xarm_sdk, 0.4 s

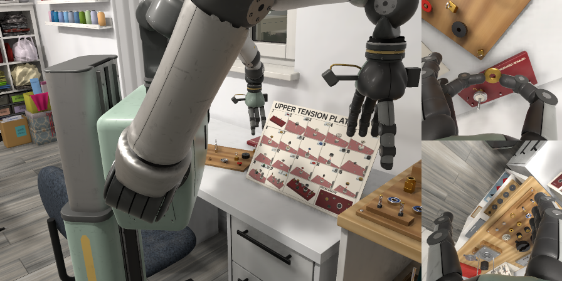R 467 -131 376, 0 0 -100, 0 100 0, 126, tips 0 -75 145, 23 74 147, 0 74 147, -23 74 147. L 251 721 121, 0 0 -100, -23 97 0, 20, tips 0 21 129, 23 -82 143, 0 -17 130, -23 -83 143. Base. Camera 261 -788 629, -12 93 -35, 99 11 -4
right.set_servo_cartesian([467.1, -130.8, 376.3, -179.9, -0.1, 180.0])
right.set_gripper_position(850)
right.move_thumb(0.0, -75.3, 145.1)
right.move_index(23.0, 73.6, 146.7)
right.move_middle(0.0, 73.6, 146.7)
right.move_ring(-23.0, 73.6, 146.7)
left.set_servo_cartesian([250.8, 720.9, 120.6, -179.8, -0.2, -166.5])
left.set_gripper_position(136)
left.move_thumb(0.0, 20.8, 128.8)
left.move_index(23.0, -82.0, 142.7)
left.move_middle(0.0, -17.1, 130.5)
left.move_ring(-23.0, -82.6, 143.2)
base.move(0.0, 0.0, 0.0)

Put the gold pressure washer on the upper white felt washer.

right.set_servo_cartesian([466.8, -130.8, 376.3, -179.9, 0.0, 180.0])
left.set_servo_cartesian([332.5, 723.3, 121.4, -179.8, 0.0, -166.5])
left.set_gripper_position(38)
left.move_thumb(0.0, 18.6, 127.6)
left.move_index(23.0, -82.9, 142.6)
left.move_middle(0.0, -11.9, 127.9)
left.move_ring(-23.0, -82.5, 143.3)
